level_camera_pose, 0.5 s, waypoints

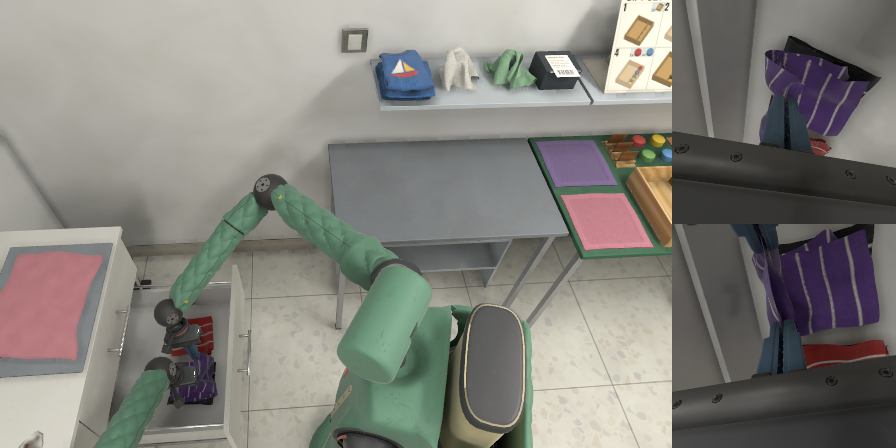R -426 1614 667, 28 91 -30, -96 26 -10, 2. L -416 1614 575, 25 95 20, -96 27 -10, 2. Base. Camera 2120, 2 79 61, 100 -3 0
R394903417528591470404526490002 L396904394525595520404527490002 B500500500

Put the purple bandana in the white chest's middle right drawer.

R382914415531591472405529486001 L385914393526594521405529486000
